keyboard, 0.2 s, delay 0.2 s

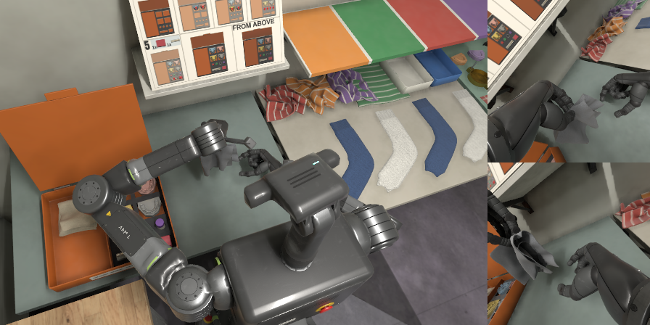R 64 1007 589, -91 41 -8, -9 0 100, 28, tips 15 17 125, 15 76 125, 6 43 74, -10 40 66, -21 40 59. L -13 890 588, 0 100 3, -9 3 -100, 1, tips 15 -41 122, 21 -57 125, 4 -56 125, -13 -53 122, -28 -54 109. Base. Camera 1901, 6 86 51, 100 -7 0

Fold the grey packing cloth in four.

R> a12 w1 x1 L> x1
